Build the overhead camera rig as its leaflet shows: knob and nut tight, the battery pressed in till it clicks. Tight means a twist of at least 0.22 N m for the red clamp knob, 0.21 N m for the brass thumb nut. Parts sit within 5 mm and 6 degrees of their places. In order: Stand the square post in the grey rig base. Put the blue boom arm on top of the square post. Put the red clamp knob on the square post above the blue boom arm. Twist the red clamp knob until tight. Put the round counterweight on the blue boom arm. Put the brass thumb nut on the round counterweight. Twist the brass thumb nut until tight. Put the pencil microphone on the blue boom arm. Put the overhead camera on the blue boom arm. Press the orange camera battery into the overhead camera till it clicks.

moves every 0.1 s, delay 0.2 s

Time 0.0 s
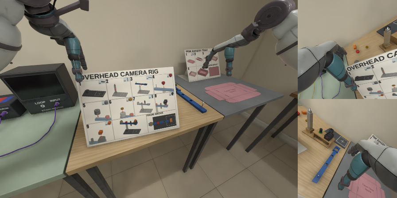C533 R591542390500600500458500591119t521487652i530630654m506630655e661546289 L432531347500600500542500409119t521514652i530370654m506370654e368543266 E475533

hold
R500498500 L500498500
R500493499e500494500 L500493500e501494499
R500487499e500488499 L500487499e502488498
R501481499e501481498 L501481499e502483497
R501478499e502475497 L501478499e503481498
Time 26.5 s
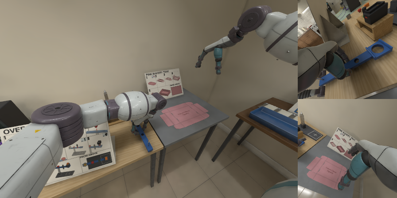C533 R585544402500600500458500591119t521487652i530630654m506630655e658531293 L482638368500600499591500541026t521465653i529419654m505419654e427559307 E475533

L480461520500518499500e484466498
L476465524500519499500e484464497
L476467525500519500500e486455495
L476471526501519500500e488459495
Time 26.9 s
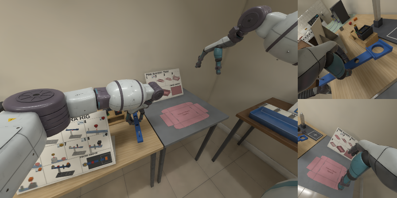C533 R585544403500600500458500591119t521487652i530630654m506630655e658531293 L474620376501600499599499517026t521465653i529419654m505419654e420545306 E475533

L477472528501519500500e487468493
L476474528501519500500e485477492
L473475528501519500500e482482491
L473478529501519499500e483486492
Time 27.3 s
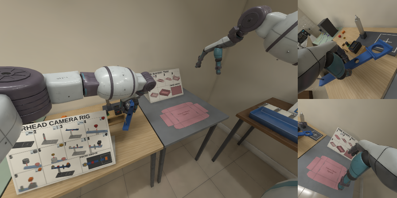C533 R585544403500600500458500591119t521487652i530630654m506630655e658531293 L464609388500600499599500488026t521465653i529419654m505419654e414530303 E475533

L473481530501519499500e481494491
L474481529501519499500
L474483528501519499500
L473482529502519499500
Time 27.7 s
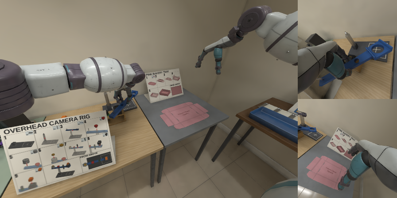C533 R585544403500600500458500591119t521487652i530630654m506630655e658531293 L452600400501600498592499460026t521465653i529419654m505419654e407526300 E475533

L471482530502518499500
L469482530502518499500e487497494
L469483531501519500500e489497493
L468485532501519499500e492501496
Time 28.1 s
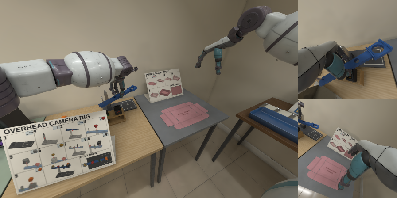C533 R585544403500600500458500591119t521487652i530630654m506630655e658531293 L440592413501600499577498436026t521465653i529419654m505419654e402525297 E475533

L467487534501519499500e495507498
L466489534502518499500e499510502
L467493532502517499500e503511504
L473500527502514499500
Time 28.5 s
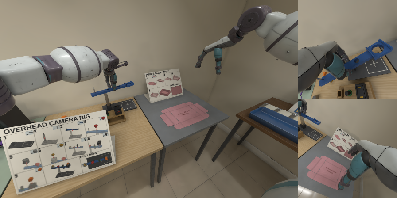C533 R585544403500600500458500591119t521487652i530630654m506630655e658531293 L426586427501600498556498417026t521465653i529419654m505419654e401527296 E475533

L481509520502510500500
L491513512501505500500
L497512504501502500500
L500509500t501476493m501509497
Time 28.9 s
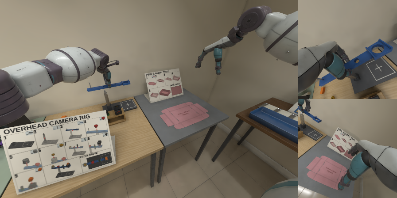C533 R585544403500600500458500591119t521487652i530630654m506630655e659531293 L417588436501600498542498409026t521465653i529419655m505419654e404532299 E475533

L500505500
hold
hold
hold
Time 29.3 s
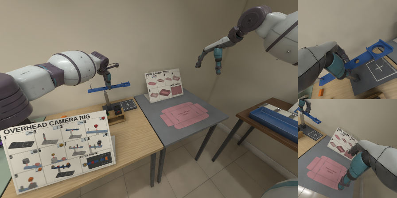C533 R585544403500600500458500591119t521487652i530630654m506630655e659531293 L417591436501600499542499409026t521466653i529419654m506419654e404534299 E475533

hold
hold
hold
L500500500
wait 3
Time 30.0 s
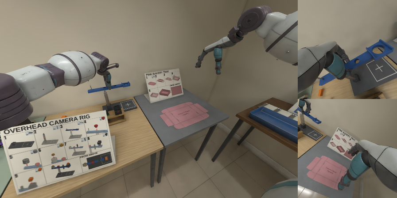C533 R585544403500600500458500591119t521487652i530630654m506630655e658531293 L417592436501600499542499409026t521466653i529419654m506419654e404534299 E475533

L500502500498499501500
L500506501496498502500
L501509501495499502500
L501509500496500502500
L501508500
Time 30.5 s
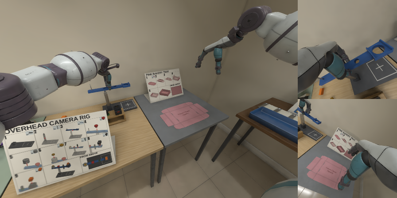C533 R585544403500600500458500591119t521487652i530630654m506630655e659531293 L417593436500600495543496410026t521466653i529419654m506419654e409536301 E475533

L499506500
L498503499
L499502498
L498502496
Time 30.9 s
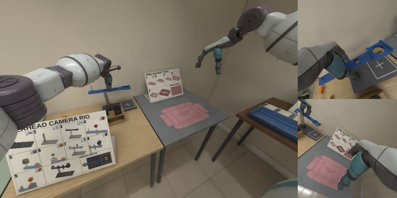C533 R585544403500600500458500591119t521487652i530630654m506630655e658531293 L417597436498600493543494410026t521466653i529419654m506419654e410537302 E475533

L498502495
L498501497502500499500
L500501499504500498500
L501502500505500498500e488499495
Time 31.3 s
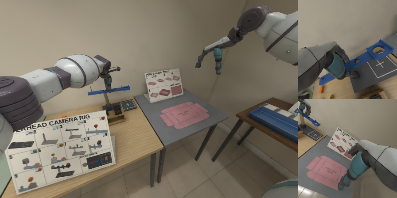C533 R585545403500600500458500591119t521487652i530630654m506630655e658531293 L416598435498600493543495410026t521466653i529419654m506418655e406537300 E475533

L501503501504500498500
L501504502
L500504501501500500500
hold
